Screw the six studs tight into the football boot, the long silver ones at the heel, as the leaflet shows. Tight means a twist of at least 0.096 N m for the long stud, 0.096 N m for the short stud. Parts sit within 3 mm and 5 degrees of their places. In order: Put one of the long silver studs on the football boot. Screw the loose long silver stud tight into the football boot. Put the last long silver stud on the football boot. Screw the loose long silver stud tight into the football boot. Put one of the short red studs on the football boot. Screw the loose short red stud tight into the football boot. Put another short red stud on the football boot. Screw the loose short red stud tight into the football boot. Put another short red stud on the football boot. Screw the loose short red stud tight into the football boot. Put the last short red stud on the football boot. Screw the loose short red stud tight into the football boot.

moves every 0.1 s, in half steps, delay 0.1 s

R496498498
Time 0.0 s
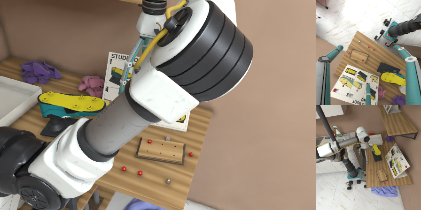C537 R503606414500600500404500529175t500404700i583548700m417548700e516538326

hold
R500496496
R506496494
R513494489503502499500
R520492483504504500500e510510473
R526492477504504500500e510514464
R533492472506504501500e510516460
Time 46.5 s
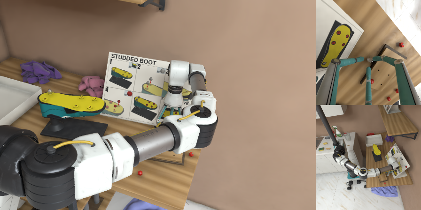C537 R529703469498599488487488402033t500477699i520511699m480512699e536622388

R499508497
R501516494500498500500
R502524492
R500524491
R499522493
R498516495t500501500i499499500m502498500
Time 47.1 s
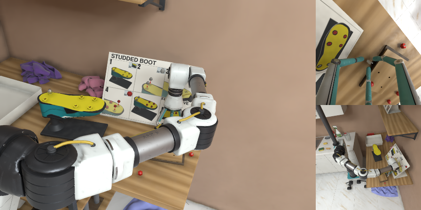C537 R530706468498599488487488402033t500477699i520511699m480512699e536624388

Rt500507500i494496500m506496500
Rt500503500i499499500m501499500
Rt500504499i494497498m506497498
Rt500508497i489494496m511493496
Rt500510497i486493496m514492496
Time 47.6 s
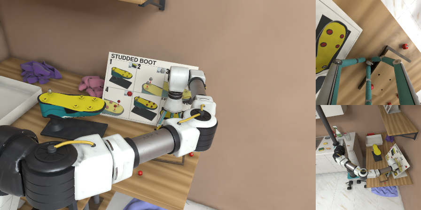C537 R530708468498599488488488402023t500482699i516509699m484509699e536625387

hold
Rm513496496
Ri488496496
Rt500502500
Ri487496496
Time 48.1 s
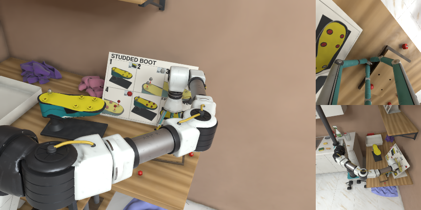C537 R530708468498599488488488402014t500489697i514506698m486505698e536625387

R496494498m514496495
R496490498
R496484498i487497496m514497495
R496480498m514497496
R496482498
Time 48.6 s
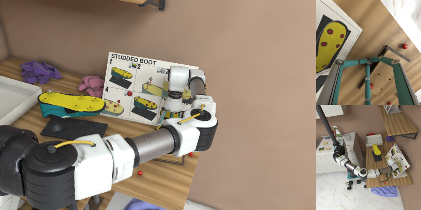C537 R530707468498599488488488402014t500489697i514505698m486505698e536624387

hold
Rm514498495
hold
hold
R498484495504478509500i486498496
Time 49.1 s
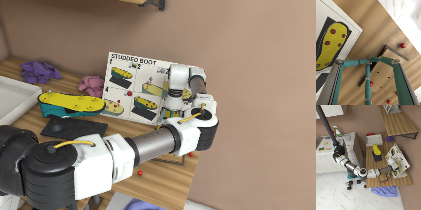C537 R529706468498599488488488402014t500489697i514505698m486505698e536624387

R498470487512454520500
R495462470523426530500
R490464451530406537500m515498495
R484472437542390540500
R480480426548382541500
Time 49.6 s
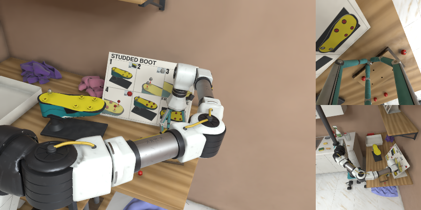C537 R528701464486599496527500404014t500490697i514506698m486505698e543625375

R479492425556382539500
R478502427559388534500i485497495m515499495
R478512439557402528500
R482518452552420521500t500501500
R486518470535448514500
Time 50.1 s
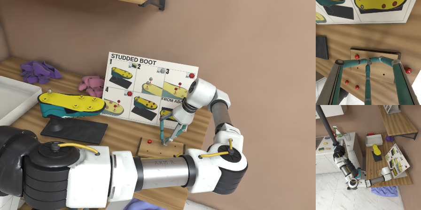C537 R522701451460591511579540455014t500490697i514506698m487506698e550630353

R492516485520472509500
R495510493t500500499
R496506498t500500499i488498497m512499497
Rt500500501i496499499m504500499
Rt500499501i501501500m499501500
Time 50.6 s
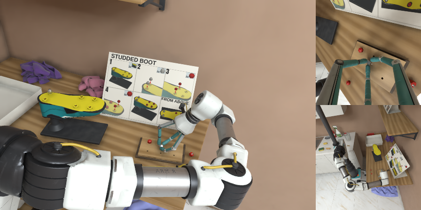C537 R521703449453587514583549474014t500490696i514506699m486506698e550632349

Rt500498501i502501500m498501500
R496496498t500497500m498501500
Rt500497500i502502500m498502500
Rt500493500i504503500m496503500
Rt500492501i503503500m497503500
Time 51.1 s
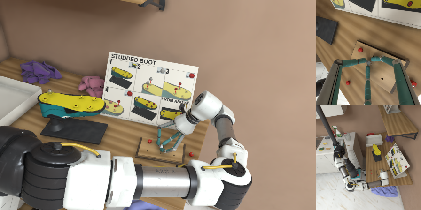C537 R521703449453587514583549474021t500486698i516507699m483507699e550632349

Rt500493502i502503501m498503501
Ri501502501m499502501
Rt500498501
R498494499500498496500t500499500e500492504
R494488499497494480500
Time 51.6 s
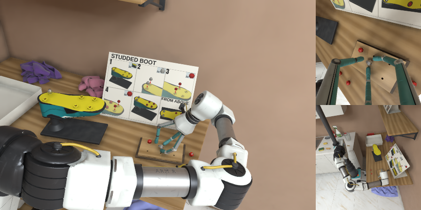C537 R521703449453587514583549474034t500477700i520512700m480512700e550631349

R488478501494490460500
R478470502487486439500
R473466504483482425500
R469470506482482423500
R471476507483482430500
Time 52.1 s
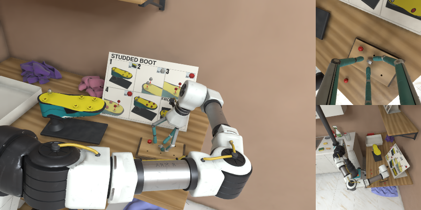C537 R520701448477597507595524479034t500476699i520512700m480512700e550626355

R479484505488488450500
hold
hold
hold
hold
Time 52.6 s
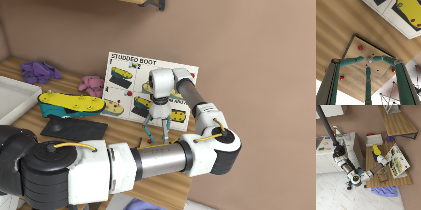C537 R519698449508600498599492486034t500476699i520512700m480512700e547623367

hold
R496508498
R497518496
R499526497
R499526497
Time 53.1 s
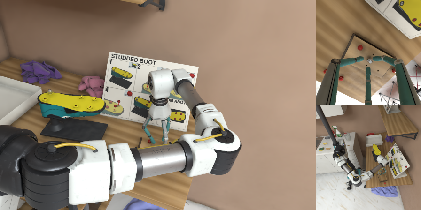C537 R519701449508600498599492486034t500476699i520512700m480512700e546624368

R501522498
R498516499t500503500i497499500m503499500
Rt500508500i493496500m507496500
R498502499t500501500i498499500m502499500
Rt500505499i493496498m507496498
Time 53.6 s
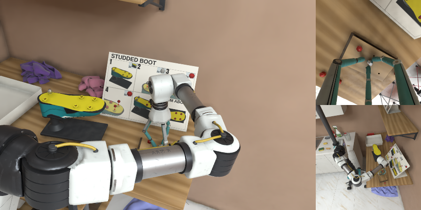C537 R519704449508600498599492486024t500482699i516509700m484509700e546625367

Rt500510497i488493496m512493496
Rt500512497i486492495m514492495
hold
Ri487494495m513494495
Rt500505498
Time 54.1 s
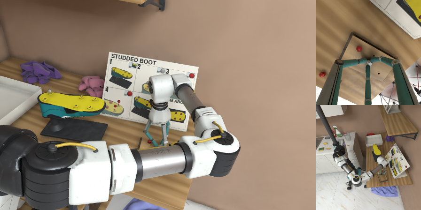C537 R519704449508600498599492486016t500487698i514506699m486506699e546625367

hold
hold
R498494499
R498490499
R498484499
R496480498i487495496m513496496
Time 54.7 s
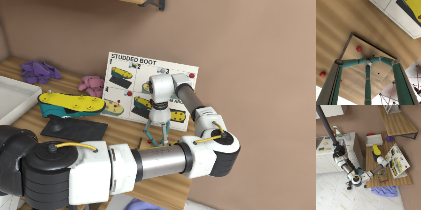C537 R519703449508600498599492486016t500487698i514506699m486506698e546625367

R496482498
hold
hold
Ri486495495
hold
hold
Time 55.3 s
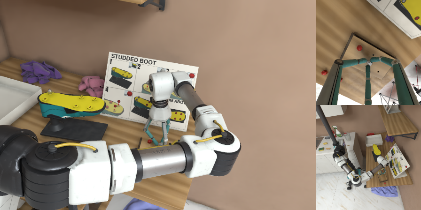C537 R519701449508600498599492486016t500487698i514506699m486507699e546624367

R504496497507504517500
R509494496512508538500
R519494494517512561500
R524494493520514578500
R531498494523514589500i485496495m514495495
R532504495523516594500
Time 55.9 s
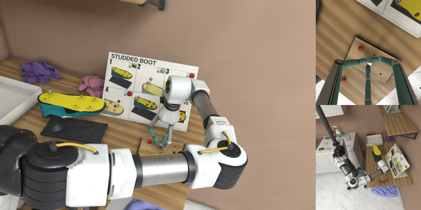C537 R519701448476597506595524481016t500487698i514506699m486507699e550628354

R529508497520514585500e500546453
R523510499516512572500
R512510502513508548500
R504512500507506526500t500504499
R498510499
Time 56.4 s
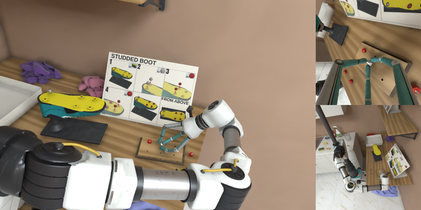C537 R522702449434573519570569479016t500488697i513507699m486507699e550635348

R494506499t500503499i489496496m511497496
R496502500t500501500i496499499m504499499
Rt500499500i501500500m499500500
Rt500499500i501501500m499501500
Rt500499500i501501500
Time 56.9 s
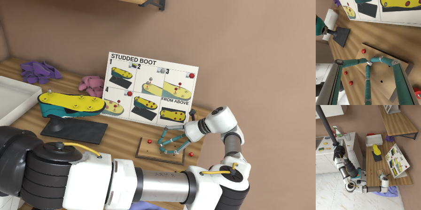C537 R521703449432571520567571479018t500487698i514507699m485507699e549636348

hold
Rt500498500i501501500m499501500
Rt500494500i504503500m496503500
Rt500493501i504503500m496503500
Rt500494501
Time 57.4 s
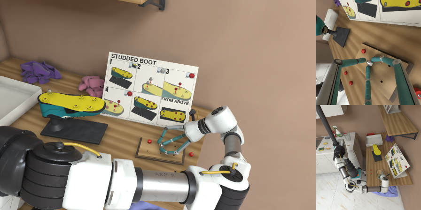C537 R521703449432571520568571479024t500483698i517509699m483509699e549636348

Ri502501500m498502500
Rt500498501m499501501
hold
hold
hold
R496492498507492488500
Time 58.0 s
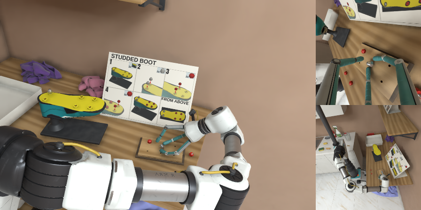C537 R521703449432571520568571479035t500476700i521512699m479512700e549636348

R494488499514482473500
R492484498520470458500
R489482499522460446500
R489482499522452437500
R488480501520444429500
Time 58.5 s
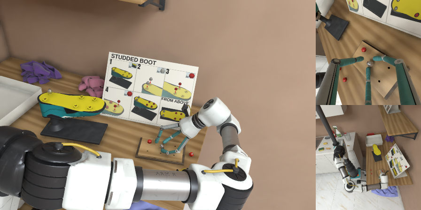C537 R521702449449584518586551501035t500476700i521512699m479512700e551631347

R486480501518436423500
R483480502513428421500
R479482500505424419500
R477484501497422419500
R474486502491424423500
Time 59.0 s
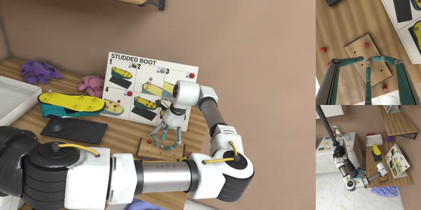C537 R521700448491599511588502547035t500476700i521512699m479512700e550626354

R474488502485426426500e479476586
R477490501479432432500
R478492499476440438500
R481496501476450447500
R484500501478458457500
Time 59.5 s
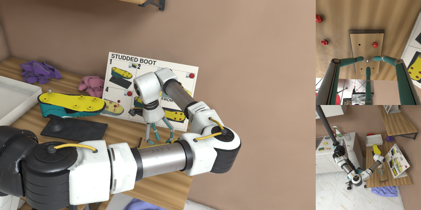C537 R519699448533594504553478582035t500476700i521512699m479512700e545622371

R490500502485472472500
R494500499
hold
hold
R498498499498500499500
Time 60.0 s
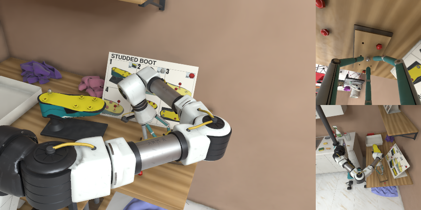C537 R519699448543590503540478589035t500476700i521512699m479512700e543622377

hold
hold
R501506498500508500500t500501500m501499500
R505514498500514500500t500502500i498499501m502499500
R509522500t500504499i496498499m505497498
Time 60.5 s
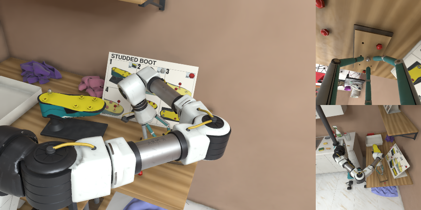C537 R520700448544590501542478588033t500478700i520511699m480511700e542622378

R509524500t500509498i490494497m511494497
R507520499t500499500i499500500m499501500
R505514498t500499501i501501502m498501502
Rt500502501i499500502m501499502
Rt500504500m503498500
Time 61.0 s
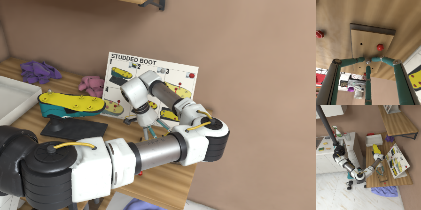C537 R521704448544590500545479587025t500481699i516510699m484509700e542624378

Rt500504500i496497500m505497500
R498500499t500501500i499499499m502499499
Rt500506498i491494497m509495497
Rt500512495i484490493m516491493
R498496499t500516494i480488491m520489491
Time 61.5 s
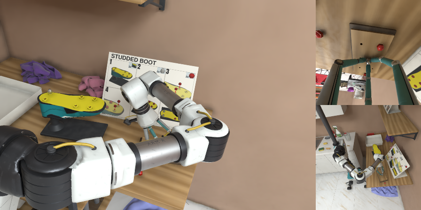C537 R522704448544590500545479587015t500486699i512508699m489506699e542624378

R498490499t500512496i484490493m516491493
R498482499t500509497i487491494m512493495
R498474499
R498470499
R498470499i487491495
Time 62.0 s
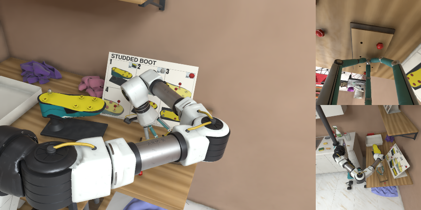C537 R522701448543590500545478587015t500486698i512508699m489506699e542623377

R498476499
hold
hold
hold
hold
R489474499499496502500i488490495
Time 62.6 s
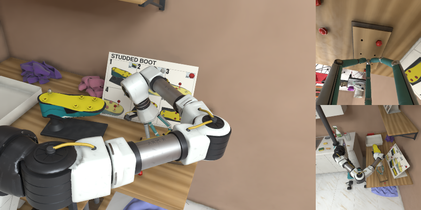C537 R522699448544590500545478587015t500486698i512508699m489506699e542622377

R479450500495492504500
R465422502494486508500
R451408503491480509500
R435398506490476510500e488442523
R419392511489474512500e479422534
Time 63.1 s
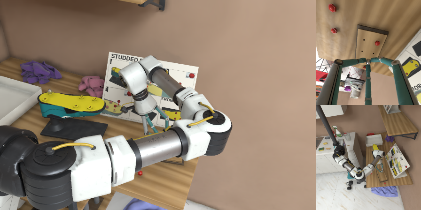C537 R516688449540592500539483591015t500486698i512507699m489506698e542618378

R399392516488470514500e468398547
R381398520488468514500e456400558
R363408524487466516500e446404564
R350416527487466516500e435424572
R336430528489464517500e427448579
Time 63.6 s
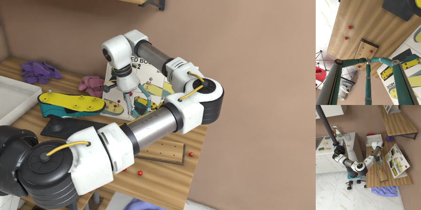C537 R492667453530595500518494598015t500486698i512507699m489506698e533597391

R325444532491462518500e419470584
R321458534490460519500e415484584
R321468534490460519500
R321478534492460519500
R321486534492462519500
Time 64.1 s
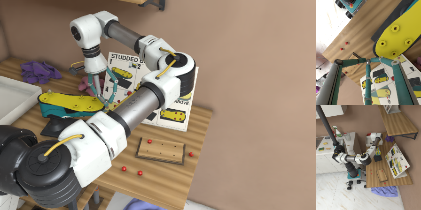C537 R457659460519598499492502600014t500486698i512507699m489506698e515593408

R326494534495462518500
R329500532495464518500
R337506529498466517500
R345508527499468515500
R360510525500470513500
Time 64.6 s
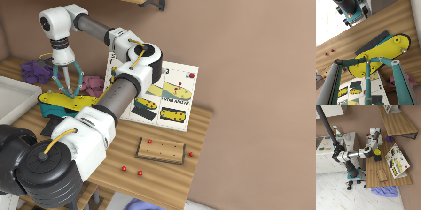C537 R424659467508600499468503595014t500486698i512507699m489506698e493595421

R374512524500472513500
R391512522501476512500
R410510520502480510500
R439506513
hold
